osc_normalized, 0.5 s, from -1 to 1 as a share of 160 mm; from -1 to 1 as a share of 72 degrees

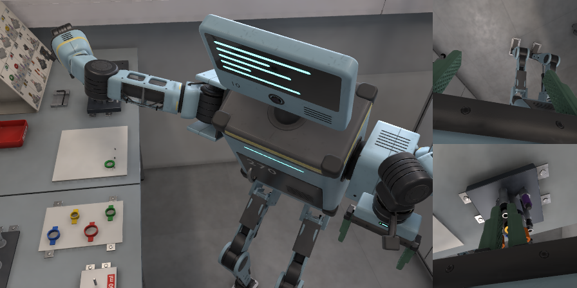R 55 -805 88, -14 15 -98, -82 -58 3, 9. L 319 292 244, 0 0 -100, 0 -100 0, 110. Base. Camera 909 260 951, -65 -38 -66, -53 85 3

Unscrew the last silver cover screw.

[0.006, 0.006, 0.003, 0.024, -0.031, 0.195, 0.57, 0.000, 0.000, 0.000, 0.000, 0.000, 0.000, -1.00, 0.000, 0.000, 0.000]
